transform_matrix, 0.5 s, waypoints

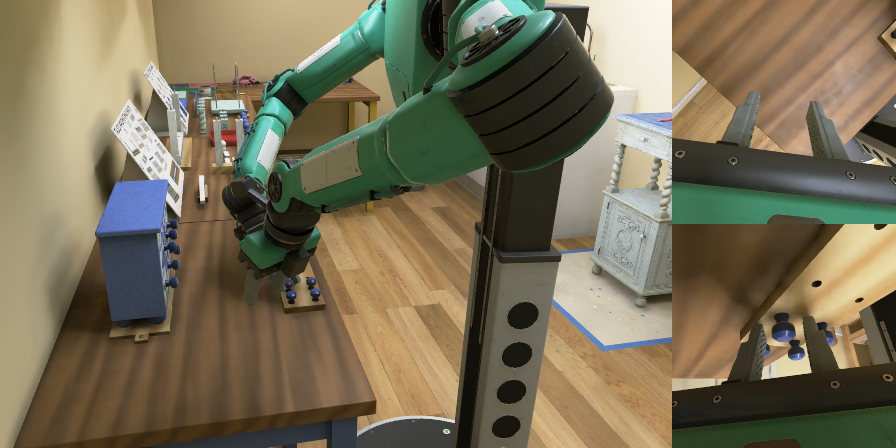R 358 -6 34, -43 39 -82, -67 -74 0, 36. L 390 297 185, 29 -31 -90, -74 -68 0, 46. Base. Camera 343 1092 625, -7 -92 -39, -100 7 1
right matrix: 0.606 -0.671 -0.427 0.358 -0.550 -0.741 0.385 -0.006 -0.575 0.001 -0.818 0.034; gripper: 0.036
left matrix: 0.612 -0.736 0.289 0.390 -0.666 -0.677 -0.313 0.297 0.426 -0.001 -0.905 0.185; gripper: 0.046
base: 0.000 0.000 0.000

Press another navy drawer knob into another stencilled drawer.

right matrix: 0.606 -0.671 -0.427 0.358 -0.550 -0.741 0.385 -0.006 -0.575 0.002 -0.818 0.035; gripper: 0.010
left matrix: 0.612 -0.736 0.289 0.390 -0.667 -0.677 -0.312 0.297 0.425 -0.001 -0.905 0.185
